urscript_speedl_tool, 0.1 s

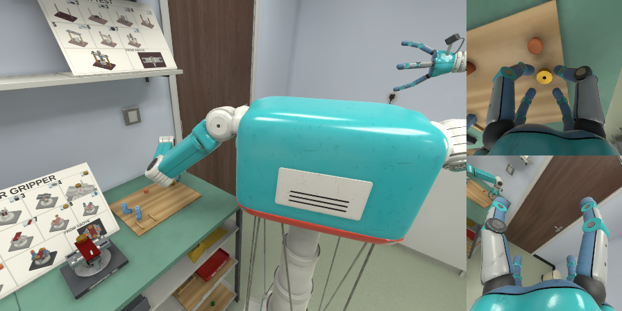R 575 49 782, -79 14 59, 61 8 79, 126, tips 0 -73 123, 72 0 123, 0 72 123, -72 0 123. L -322 625 952, -1 100 0, 15 0 99, 45, tips 0 29 123, 29 0 123, 0 -30 123, -29 0 123. Base. Camera 668, 0 45 89, 100 -1 0

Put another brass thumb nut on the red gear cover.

speedl(in_tool([0.000, 0.000, 0.000, 0.00, 0.00, 0.00]), a=5) # right
rq_move(0) # right
set_thumb([0.000, 0.000, 0.000]) # right
set_index([0.000, 0.000, 0.000]) # right
set_middle([0.000, 0.000, 0.000]) # right
set_ring([0.000, 0.000, 0.000]) # right
speedl(in_tool([-0.001, 0.000, 0.049, 0.00, 0.00, 0.00]), a=5) # left
rq_move(182) # left
set_thumb([0.000, -0.017, 0.000]) # left
set_index([-0.016, 0.000, 0.000]) # left
set_middle([0.000, 0.016, 0.000]) # left
set_ring([0.016, 0.000, 0.000]) # left
set_base([0.000, 0.000, 0.00])
